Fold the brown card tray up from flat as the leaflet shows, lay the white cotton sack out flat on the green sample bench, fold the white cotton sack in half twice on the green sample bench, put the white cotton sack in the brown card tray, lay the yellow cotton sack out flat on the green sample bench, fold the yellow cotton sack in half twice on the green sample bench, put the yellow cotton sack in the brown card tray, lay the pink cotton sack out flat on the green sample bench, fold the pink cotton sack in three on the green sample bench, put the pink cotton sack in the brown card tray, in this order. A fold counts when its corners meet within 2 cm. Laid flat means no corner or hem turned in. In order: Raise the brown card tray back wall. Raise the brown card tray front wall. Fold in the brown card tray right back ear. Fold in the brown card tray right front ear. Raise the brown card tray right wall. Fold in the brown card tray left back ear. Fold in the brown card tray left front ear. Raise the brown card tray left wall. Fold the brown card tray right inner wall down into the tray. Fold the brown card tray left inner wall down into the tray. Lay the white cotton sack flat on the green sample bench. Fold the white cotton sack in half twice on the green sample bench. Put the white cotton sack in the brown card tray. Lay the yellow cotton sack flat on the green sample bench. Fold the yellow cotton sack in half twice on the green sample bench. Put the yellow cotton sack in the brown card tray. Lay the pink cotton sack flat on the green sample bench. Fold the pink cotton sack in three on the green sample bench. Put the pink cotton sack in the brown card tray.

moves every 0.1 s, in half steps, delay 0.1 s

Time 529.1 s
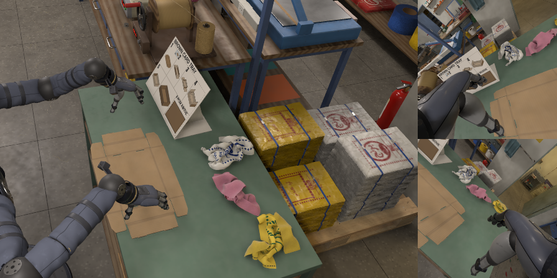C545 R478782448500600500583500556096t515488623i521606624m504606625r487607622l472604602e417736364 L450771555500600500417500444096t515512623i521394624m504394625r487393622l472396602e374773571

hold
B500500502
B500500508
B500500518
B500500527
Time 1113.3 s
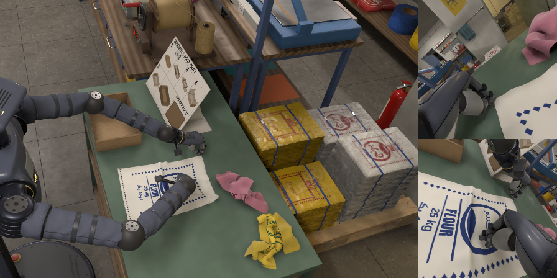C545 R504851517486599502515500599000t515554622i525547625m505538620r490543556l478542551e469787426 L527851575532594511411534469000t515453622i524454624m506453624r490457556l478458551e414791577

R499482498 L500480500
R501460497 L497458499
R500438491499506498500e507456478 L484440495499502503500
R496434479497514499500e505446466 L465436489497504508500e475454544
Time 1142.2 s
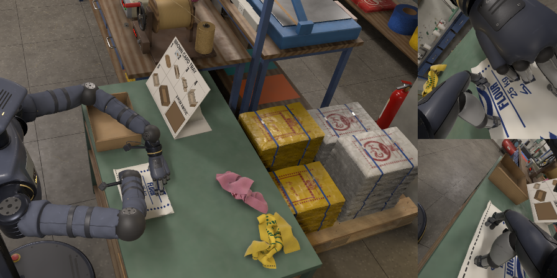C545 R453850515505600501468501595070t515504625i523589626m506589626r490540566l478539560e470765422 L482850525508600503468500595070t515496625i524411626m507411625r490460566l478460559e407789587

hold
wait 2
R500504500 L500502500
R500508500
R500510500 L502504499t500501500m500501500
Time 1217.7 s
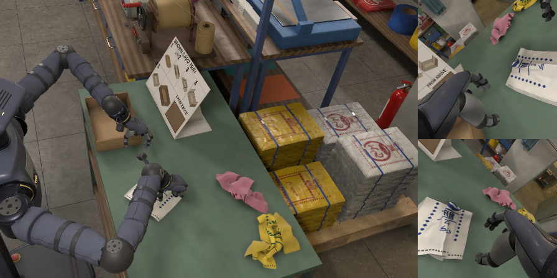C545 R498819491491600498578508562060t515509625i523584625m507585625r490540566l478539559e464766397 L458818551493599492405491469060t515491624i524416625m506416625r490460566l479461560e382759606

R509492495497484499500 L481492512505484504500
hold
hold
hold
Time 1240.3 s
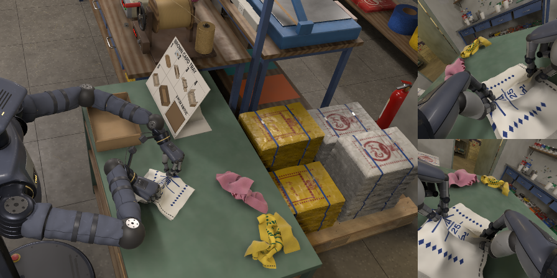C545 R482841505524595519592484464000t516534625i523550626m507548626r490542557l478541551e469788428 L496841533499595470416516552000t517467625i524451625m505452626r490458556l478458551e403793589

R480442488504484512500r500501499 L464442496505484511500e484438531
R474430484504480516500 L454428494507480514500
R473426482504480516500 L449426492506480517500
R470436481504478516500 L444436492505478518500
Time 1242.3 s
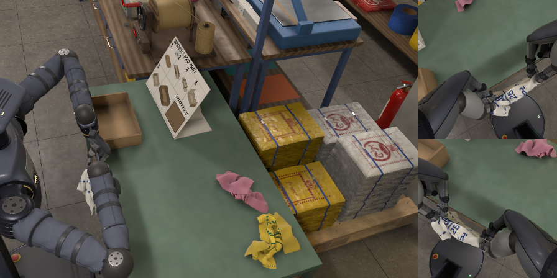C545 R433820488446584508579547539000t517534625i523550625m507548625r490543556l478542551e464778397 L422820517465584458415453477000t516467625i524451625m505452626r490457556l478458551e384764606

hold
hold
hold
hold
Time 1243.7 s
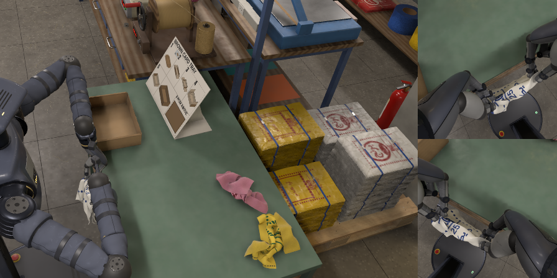C545 R430835487443582507577551539000t517534625i523550625m507548625r490543556l478542551e463786396 L419835516462581456417449477000t516467625i524451625m505452626r490457556l478458551e385772606

R554522522505500484500 L554522522506500486500
R561516523507500483500 L560518525507500483500
R564516524508500485500e501498502 L563516526507500483500
R564514524506500486500 L564514524505500484500
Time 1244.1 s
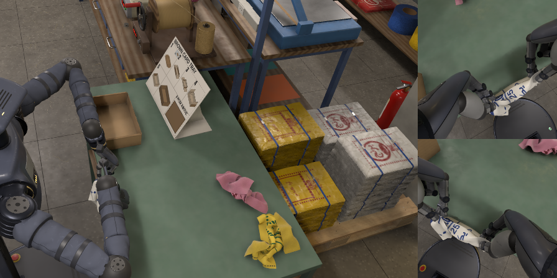C545 R443840491452587510582540541000t517534625i523550625m507548625r490543556l478542551e462788396 L431840521471587460412460476000t516467625i524451625m505452626r490457556l478458551e386774606

R565510525506500486500 L565512525506498486500
R565510525506502486500 L565510525506498486500
R566508525504502487500 L565508525504500487500e509502495
R566508525504500487500 L565508525504500487500e511498495
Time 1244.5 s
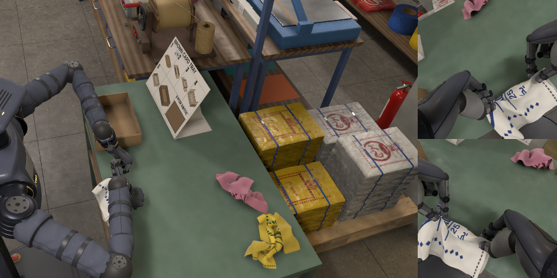C545 R457843497461591514586530542000t517534625i523550625m507548626r490543556l478542551e463788398 L446843527481591464408470474000t516467625i524451625m505452626r490457556l478458551e388776604

R565508525505500488500 L563508526505500488500e515502490
R561508523505500488500 L560508525505500488500e515504490
R556508521504500491500 L557508523
R550506519 L551506521502500495500
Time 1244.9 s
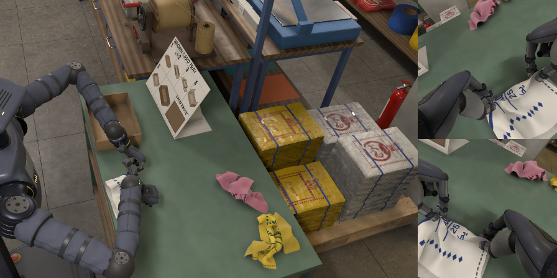C545 R470845502468593516587522543000t517534625i523550626m507548626r490543556l478542551e464789402 L458845531487593466406478473000t516467625i524451625m505452626r490457556l478458551e391776603

R549504518501502497500 L548504520
R548504518501500497500 L546506519501498497500
R548506518503500496500e506496520 L546506519501498497500
R545506518 L545506518503500496500
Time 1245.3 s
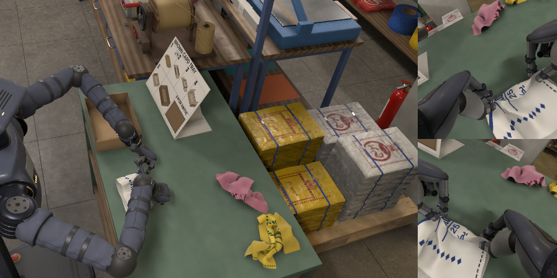C545 R482846506471594517588519543000t517534625i523550626m507548626r490543556l478542551e465790406 L471846536490594467406480473000t516467625i524451625m505452626r490457556l478458551e394777600

R536504513501500497500 L536504513
R527502509501500497500 L525504510501500497500
R513500504 L513502507
hold
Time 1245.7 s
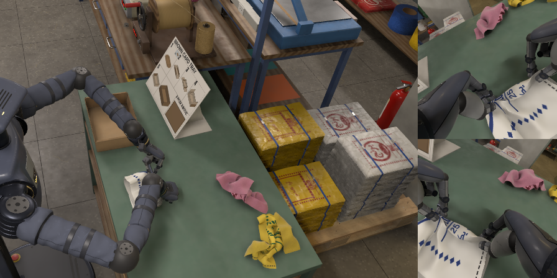C545 R489847509472594518588518543000t517534625i523550626m507548626r490543556l478542551e466790410 L478847539492594468405482473000t516467625i524451625m505452626r490457556l478458551e397778598

hold
hold
R500484500 L500484500
R500464500498500501500 L501464502499500503500e499474503
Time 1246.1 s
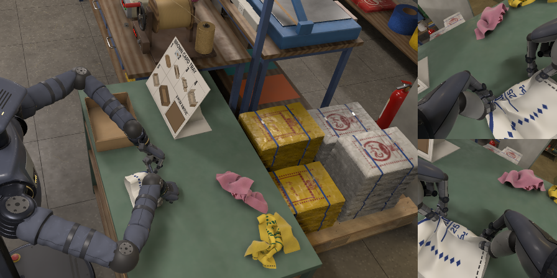C545 R489847509472594518588517543000t517534625i523550626m507548626r490543556l478542551e466790410 L478847539492594468405483473000t516467625i524451625m505452626r490457556l478458551e397778598

R502442499499500503500 L501440502
R500428500497500504500 L498428501497500504500
R498424501492500502500e509454513 L497430499493500504500
R496426505488500499500e510448520 L496442502488500499500
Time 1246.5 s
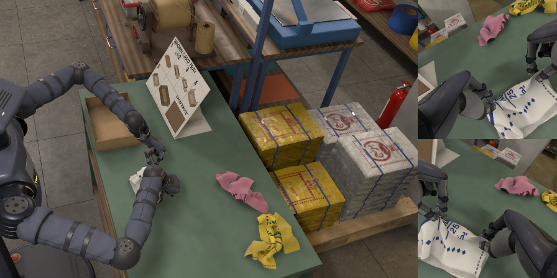C545 R489834509471594517588520543000t517534625i523550626m507548626r490543556l478542551e467785410 L478834539490594466406480473000t516467625i524451625m505452626r490457556l478458551e397772599

R493434508479500495500 L496460505479500495500
R490440512471500492500 L495474503471502492500
R490442512469500491500 L493480504469502491500
R488444513469500491500 L493482504468500490500
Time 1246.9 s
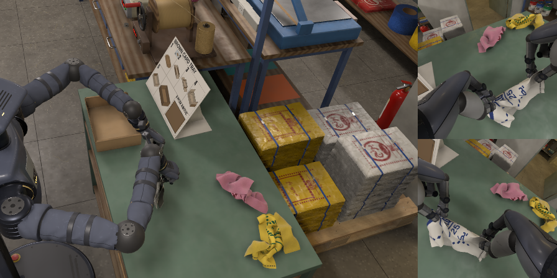C545 R488820510475597501589523539000t517534625i523550626m507548626r490543556l478542551e470774417 L477826539493587451405480477000t516467625i524451625m505452626r490457556l478458551e391772602

R488444511468502490500 L492482502468500490500e464522518
R489446510468500490500 L494482501468500490500e466518517
R491456509473500491500 L494486501473500491500
R494470505480500497500 L496492502482500496500
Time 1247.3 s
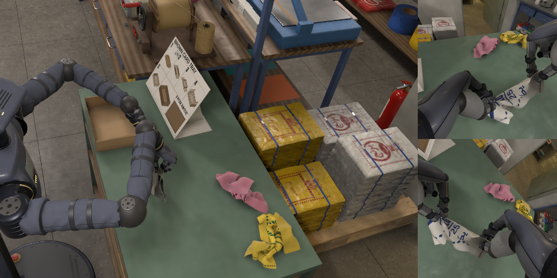C545 R486809512482596478591525533000t517534625i523550626m507548626r490543556l478542551e470762431 L476822539499573432403482481000t516467625i524451625m505452626r490457556l478458551e383776607

R499480503490500498500 L500492500492500497500
L499500498497500499500
hold
hold
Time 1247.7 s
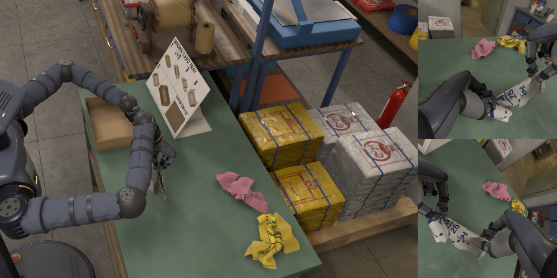C545 R486805512483594472592526531000t517534625i523550626m507548626r490543556l478542551e468759437 L476820538501569428403483483000t516467625i524451625m505452626r490457556l478458551e381779608

hold
hold
hold
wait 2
R509500504501500497500 L509502504
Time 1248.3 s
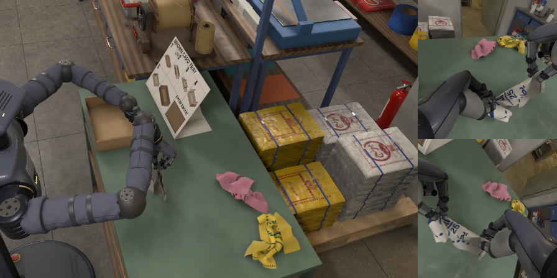C545 R486805512483595472592526531000t517534625i523550626m507548626r490543556l478542551e468759437 L476820538501569428403483483000t516467625i524451625m505452626r490457556l478458551e381779608

R520502508 L518504509501500497500
R527506509501498497500 L526506511503498496500
R527510509501496497500 L527510509503498496500
R508512503501498497500 L508514503
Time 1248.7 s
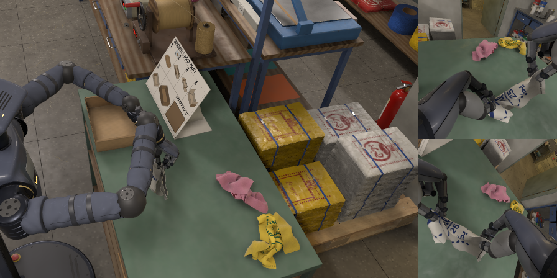C545 R489806513485595473592524532000t517534625i523550626m507548626r490543556l478542551e468760438 L479821540502570428403484482000t516467625i524451625m505452626r490457556l478458551e383780607

R488516495 L487516496
R475518490500502500500 L475516490498500501500
R471518488 L472518489
R471518488499500503500 L472520489
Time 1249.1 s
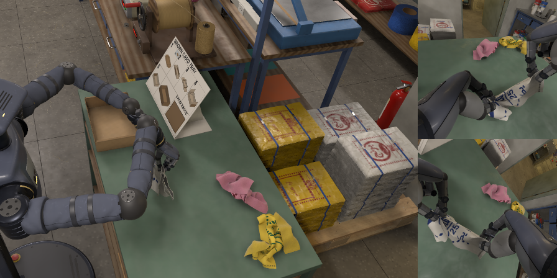C545 R488810513486595473592523532000t517534625i523550626m507548626r490543556l478542551e469762437 L478824539503570428403485482000t516467625i524451625m505452626r490457556l478458551e382781607

R472520489 L471520488499502503500
R472520489499502503500 L472520489
R475520490 L475522490
R483524493 L480526492
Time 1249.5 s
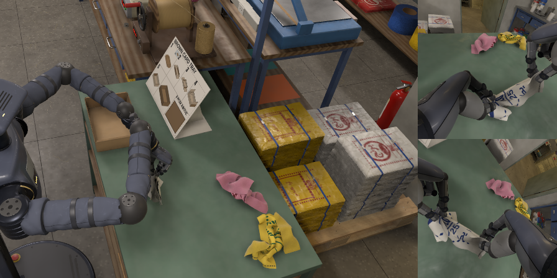C545 R483813511485595473592524532000t517534625i523550626m507548626r490543556l478542551e469764435 L473828537501569428403483482000t516467625i524451625m505452626r490457556l478458551e379783609

R490528494e502510499 L489528497e498502501
R494530496e501508497 L495530498e502502499
R496530497 L496530497e501512497
R496524497 L495526498
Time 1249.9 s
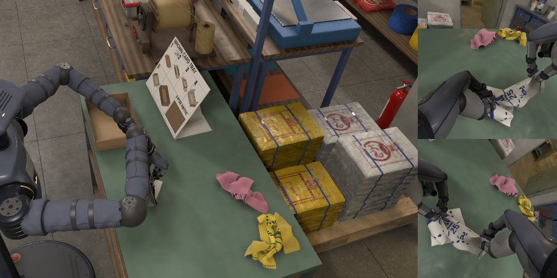C545 R479820510484595472592525531000t517534625i523550626m507548626r490543556l478542551e470766434 L469835536501569428403483483000t516467625i524451625m505452626r490457556l478458551e378784609

R497518499 L496518500
L498510501501500502500
R500502500
hold
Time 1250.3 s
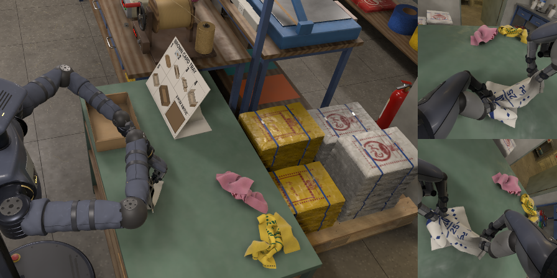C545 R479824509484595472592525531000t517534625i523550626m507548626r490543556l478542551e470768434 L468839536501569428403483483000t516467625i524451625m505452626r490457556l478458551e377786608

hold
hold
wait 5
R497504499501498497500 L500504500502498495500
R497508499503494492500 L497510499503496492500
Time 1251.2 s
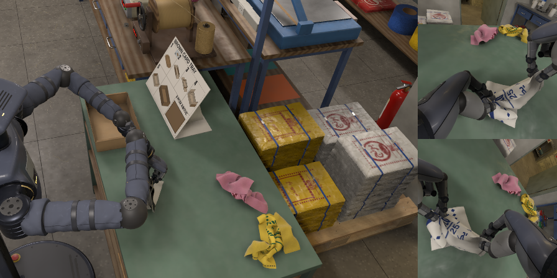C545 R479824509484595472592525531000t517534625i523550626m507548626r490543556l478542551e470768434 L469839536500569428403483483000t516467625i524451625m505452626r490457556l478458551e378786608

R497514499504492487500 L496516500505492488500
R497516499505490484500 L497516499507490483500
R496518497508490485500 L496518497507490483500
R495520496511492486500 L495516498510492484500
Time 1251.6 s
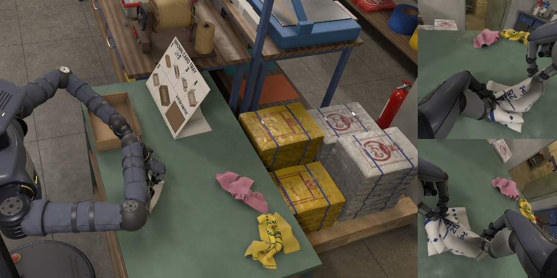C545 R479827509494596474592516537000t517534625i523550626m507548626r490543556l478542551e470769432 L469842536511571431403492477000t516467625i524451625m505452626r490457556l478458551e375789609

R498522492515494490500 L496512497515494490500
R499522489518496495500 L496506497518494495500
R500524487520496499500 L497502495520496499500
R500524487521496501500 L496502493521498501500
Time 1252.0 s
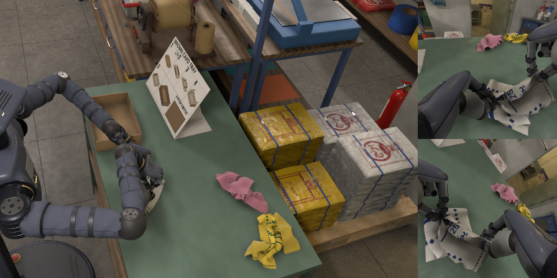C545 R478832509502599485591505542000t517534625i523550626m507548626r490543556l478542551e470773426 L468845536520577439404502472000t516467625i524451625m505452626r490457556l478458551e373796608

R500524487521498503500 L497500495521498503500
R501524488521500505500 L496500497522498504500e523486497
R502524490521500505500 L498502496522500507500
R503526492522500507500e491520460 L501502497520500508500
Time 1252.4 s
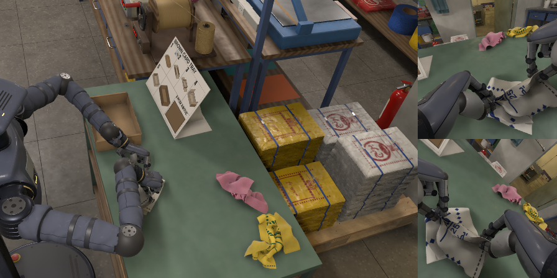C545 R478837506501600500590499544000t517534625i523550626m507548626r490543556l478542551e469779415 L467845535520586452405505471000t516467625i524451625m505452626r490457556l478458551e376795607

R503526492520500508500e490518463 L501502497520500508500
R504526494520500508500 L501502497520500508500
R502522495516500505500 L501500497517500507500
R502514495511500503500 L499502498512500505500
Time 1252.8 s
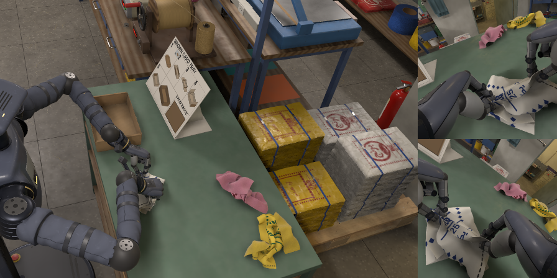C545 R479842506496599513590498544000t517534625i523550626m507548626r490543556l478542551e467784407 L467846535515592464404505471000t516467625i524451625m505452626r490457556l478458551e383793605

R501506497505500502500
L500500500503500501500
L501500502
hold
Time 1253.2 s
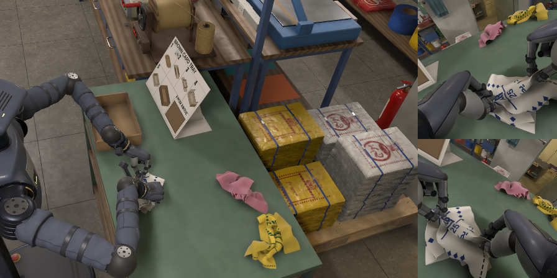C545 R479844505494598520590497544000t517534625i523550626m507548626r490543556l478542551e466786404 L467846535512595471404504472000t516467625i524451625m505452626r490457556l478458551e385792604

hold
Lt500484494i499502499m500502496r500501502l500501501
Lt499504499i502481503m501483500r500502506l501502505
Lt499517500i501473501m501469501r500501506l501503506
Lt498523500i500475499m500474499r500502507l501502506
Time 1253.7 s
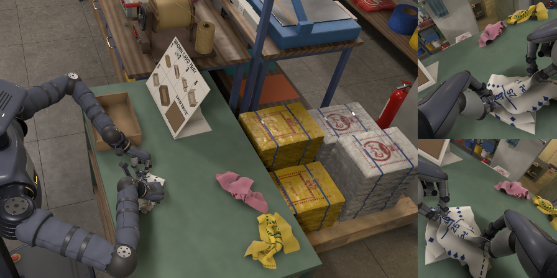C545 R479845505494598520590497544000t517534625i523550626m507548626r490543556l478542551e466786404 L467846535512595471404504472003t517465624i525447626m506447625r490458558l478459552e385792604

Lt499517500i498484498m500484499r500501505
Lt500507500i499493499m500495499r500501503l500500503
Lt500501500r500500502
hold
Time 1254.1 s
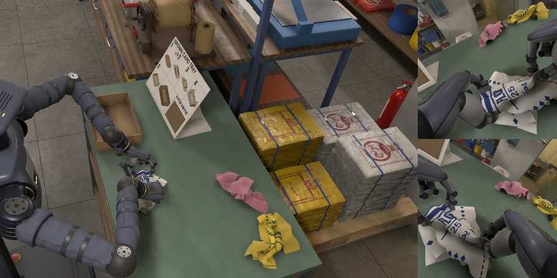C545 R479845505494598520590497544000t517534625i523550626m507548626r490543556l478542551e466786404 L467846535512595471404504472050t515486624i524421626m506421625r490460565l479461559e385792604

hold
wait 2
L498496501
L497482504
L497462508
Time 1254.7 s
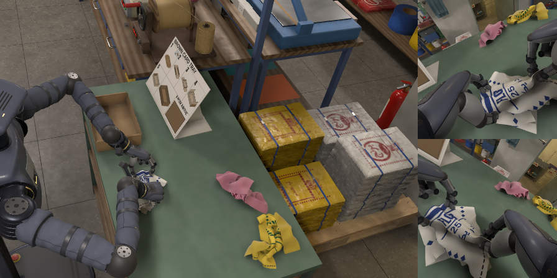C545 R479845505494598520590497544000t517534625i523550626m507548626r490543556l478542551e466786404 L467846535512595471404504472050t515486624i524420626m506420625r490460566l479461560e385792604

L492440515500502500500
L487428527503506501500
L476434541507514505500
L467448555512520510500e453442526
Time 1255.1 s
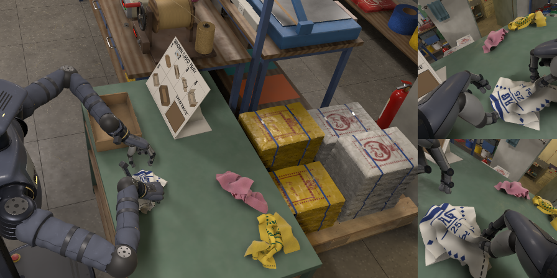C545 R479845505494598520590497544000t517534625i523550626m507548626r490543556l478542551e466786404 L465833540511595472403504475050t515486624i524420626m506420625r490460566l479461560e382785607

L460454563514524511500e448448522
L459456566515526512500
L458458564515526512500
L460460563515526512500
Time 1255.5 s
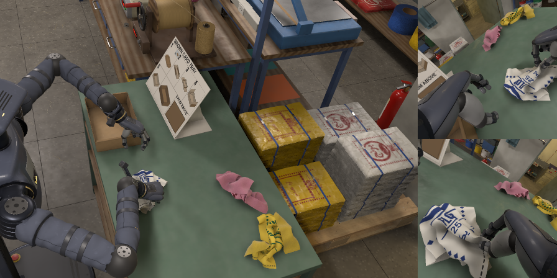C545 R479845505494598520590497544000t517534625i523550626m507548626r490543556l478542551e466786404 L456823554499598482400498493050t515486624i524420626m506420625r490460566l479461560e371775612

L468468552513522509500
L476476537510516506500
L488488520
hold
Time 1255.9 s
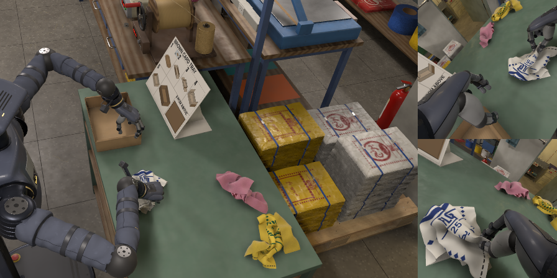C545 R479845505494598520590497544000t517534625i523550626m507548626r490543556l478542551e466786404 L449817564491599491401492506050t515486624i524420626m506420625r490460566l479461560e362771614

L500500500501500502500
hold
hold
R501500502500492500500
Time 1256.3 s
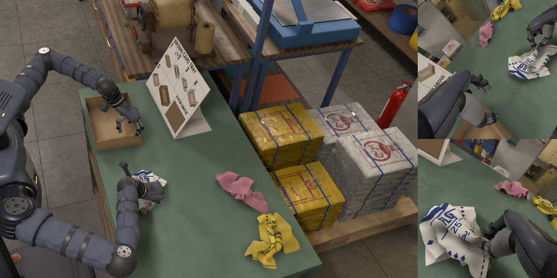C545 R479845505494598520590497544000t517534625i523550626m507548626r490543556l478542551e466786404 L449816565491599491401491507050t515486624i524420626m506420625r490460566l479461560e361771614

R504502503499482498500
R506502504499474498500
R509500504499466498500
R509500504498462496500
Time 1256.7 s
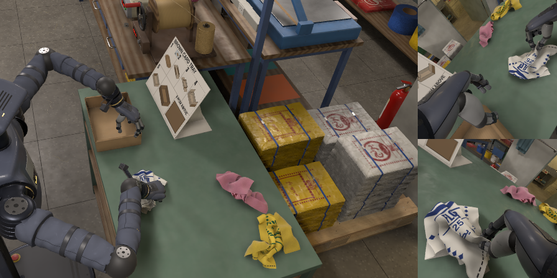C545 R479845506492598518582496557000t517534625i523550626m507548626r490543556l478542551e465785403 L449816565491599491401491507050t515486624i524420626m506420625r490460566l479461560e362771614

R510500506498462496500
R508500507498464496500
R508498507498464496500
R507500505496462497500e505476511
